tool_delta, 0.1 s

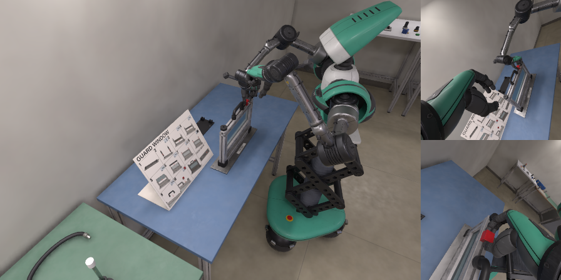R 188 773 1222, 0 100 0, 51 0 86, 20, tips 15 26 124, 24 61 125, 7 62 125, -10 43 56, -22 42 51. L 170 487 838, -8 97 24, 29 25 -92, 28, tips 15 -26 125, 24 -69 126, 7 -68 125, -10 -41 65, -21 -39 59. Base. Camera 1791, -1 65 76, 100 1 0

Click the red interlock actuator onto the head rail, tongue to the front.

R500499498500500500485t502524492i498488496m499490496r500500500l500500500 L499500500500500500501t500500500r500500500l500500500 B500500500
